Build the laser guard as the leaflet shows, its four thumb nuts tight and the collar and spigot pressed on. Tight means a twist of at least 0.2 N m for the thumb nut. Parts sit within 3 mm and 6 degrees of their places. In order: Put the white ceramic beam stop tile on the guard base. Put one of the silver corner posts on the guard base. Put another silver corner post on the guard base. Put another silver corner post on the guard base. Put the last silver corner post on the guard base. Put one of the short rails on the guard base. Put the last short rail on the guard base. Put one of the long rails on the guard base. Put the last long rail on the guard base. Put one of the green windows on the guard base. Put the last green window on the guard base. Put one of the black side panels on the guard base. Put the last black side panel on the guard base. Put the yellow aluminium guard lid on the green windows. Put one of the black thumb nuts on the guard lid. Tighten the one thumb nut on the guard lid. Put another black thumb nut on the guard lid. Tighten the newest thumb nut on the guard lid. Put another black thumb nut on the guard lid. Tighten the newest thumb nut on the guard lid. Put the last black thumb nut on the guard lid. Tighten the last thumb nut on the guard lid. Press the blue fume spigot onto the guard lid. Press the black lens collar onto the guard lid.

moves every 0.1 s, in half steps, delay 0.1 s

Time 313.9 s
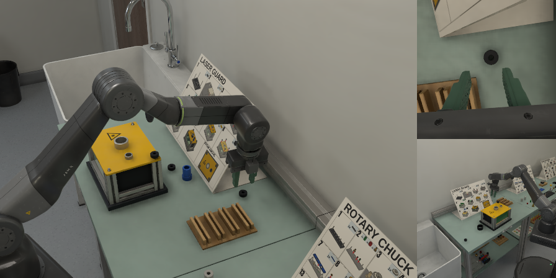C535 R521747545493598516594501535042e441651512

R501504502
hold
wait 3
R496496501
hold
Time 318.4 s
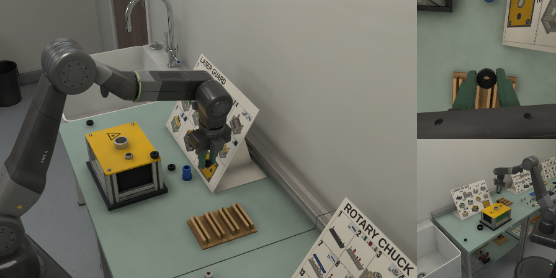C535 R492724539490598514581500558025e417628504

R457492497500466500500
R457494497500466500500
R457492497500466500500
R456492495500466500500
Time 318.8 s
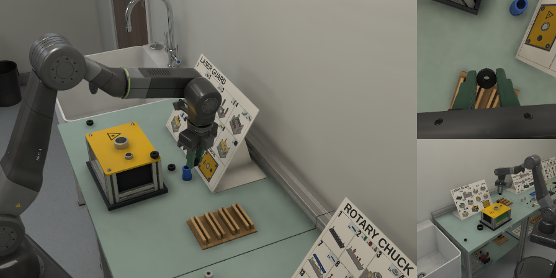C535 R484723539487598512566500575025e412625503

R456492495500466500500
R459492496500466500500
R457494497500466500500
R456494495500468500500
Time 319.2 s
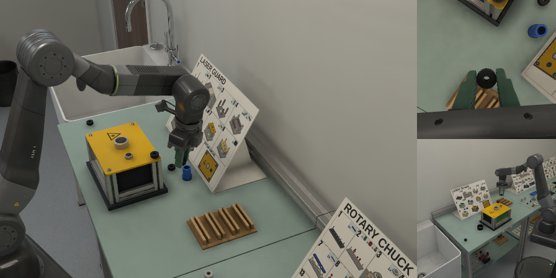C535 R475722538485598508545500589025e407622502

R456494495500468500500
R456494495500466500500
R456494495498466501500
R458494494500466500500
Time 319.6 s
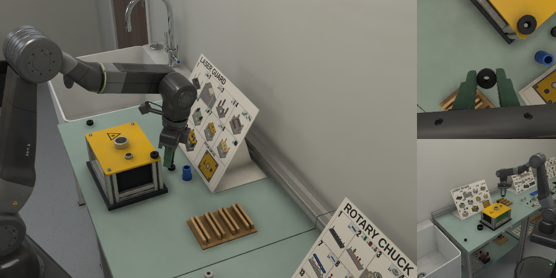C535 R465721538483599503518500598025e401619501

R458494494500466500500
R460494494500466500500
R459494496500466500500
R459492496501468502500
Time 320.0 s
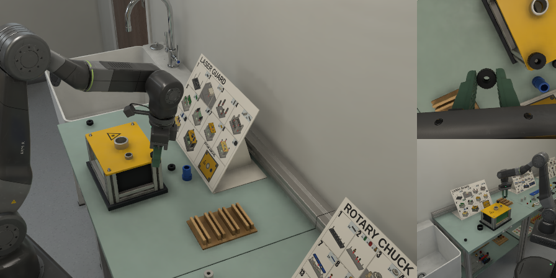C535 R458720537483599499495500600025e395617499

R459490496501468502500
R459492496500466500500
R460492498500466500500
R460494498500466500500
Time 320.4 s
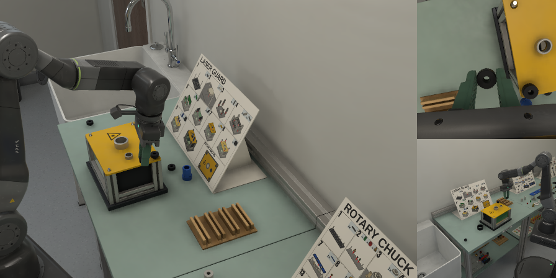C535 R448718536484598494467500594025e389615497

R460496498500466500500
R460498498500468500500
R453502503500474500500
R442508510500480500500
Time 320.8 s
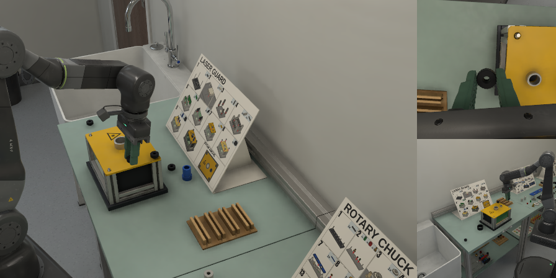C535 R439718536486598490445500583025e383613494

R437518518500488500500
R438524524
R452520522
R469514514
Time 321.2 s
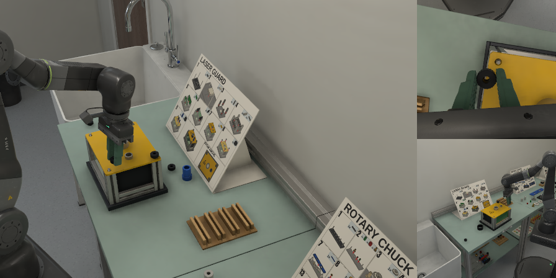C535 R426721539487598488437501577025e378612493

R483506506
R494502502
hold
hold
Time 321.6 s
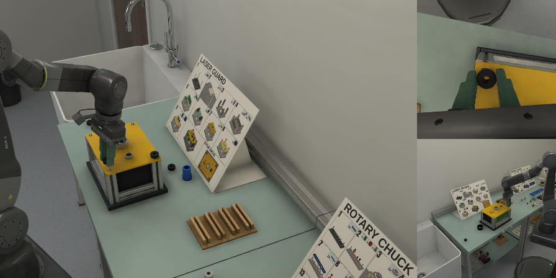C535 R422723542487598489437500577025e377612493

hold
hold
hold
R501500497
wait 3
R499502498
